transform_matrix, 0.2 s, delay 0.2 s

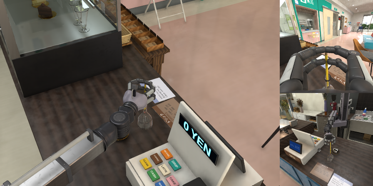R 399 899 238, 11 99 -1, 99 -11 -1, 0, tips 18 -7 129, 18 4 129, -18 9 130, -18 -9 130. Camera 645 -31 1036, -21 72 -66, 96 28 1
matrix: 0.009 0.994 0.107 0.399 0.011 -0.107 0.994 0.899 1.000 -0.007 -0.012 0.238; gripper: 0.000; thumb: 0.018 -0.007 0.129; index: 0.018 0.004 0.129; middle: -0.018 0.009 0.130; ring: -0.018 -0.009 0.130

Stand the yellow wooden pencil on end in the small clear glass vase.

matrix: 0.009 0.994 0.107 0.399 0.011 -0.107 0.994 0.899 1.000 -0.008 -0.012 0.228; thumb: 0.018 -0.002 0.125; index: 0.018 -0.006 0.123; middle: -0.018 -0.002 0.123; ring: -0.018 0.002 0.123
